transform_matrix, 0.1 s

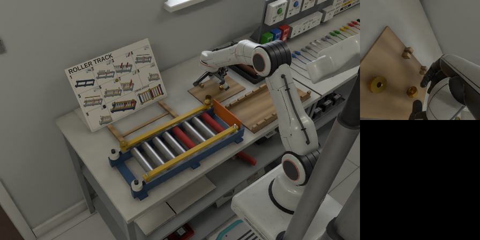R 708 -245 39, -28 -52 -81, 94 -32 -13, 21, tips 24 37 155, 24 97 156, 9 62 105, -14 57 94, -30 55 84. Base. Camera -252 732 1106, 58 -42 -70, -59 -81 0
matrix: 0.191 0.941 -0.281 0.708 0.796 -0.315 -0.516 -0.245 -0.574 -0.125 -0.809 0.039; gripper: 0.021; thumb: 0.024 0.037 0.155; index: 0.024 0.097 0.156; middle: 0.009 0.062 0.105; ring: -0.014 0.057 0.094; little: -0.030 0.055 0.084
base: 0.000 0.000 0.000

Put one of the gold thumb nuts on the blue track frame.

matrix: 0.236 0.934 -0.268 0.708 0.887 -0.320 -0.332 -0.244 -0.396 -0.159 -0.905 0.040; index: 0.024 0.096 0.157
